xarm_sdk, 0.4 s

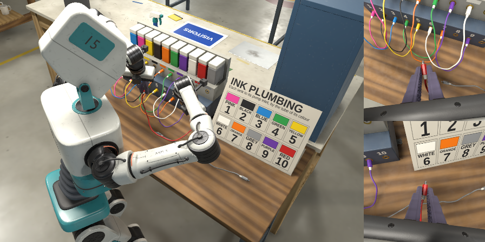R 503 -89 142, 38 1 -93, 4 -100 1, 13. L 357 158 209, 26 28 -93, 74 -67 1, 13. Base. Camera -88 -870 1071, 39 62 -69, 86 -51 3
right.set_servo_cartesian([503.5, -89.1, 142.1, 179.7, -22.0, 2.4])
right.set_gripper_position(85)
left.set_servo_cartesian([357.1, 158.5, 208.6, 179.6, -22.1, 48.0])
left.set_gripper_position(86)
base.move(0.0, 0.0, 0.0)

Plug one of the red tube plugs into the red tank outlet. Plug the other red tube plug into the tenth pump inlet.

right.set_servo_cartesian([523.3, -15.9, 109.5, 179.8, -22.4, 14.3])
right.set_gripper_position(0)
left.set_servo_cartesian([365.9, 201.8, 209.6, 180.0, -22.1, 37.3])
left.set_gripper_position(0)
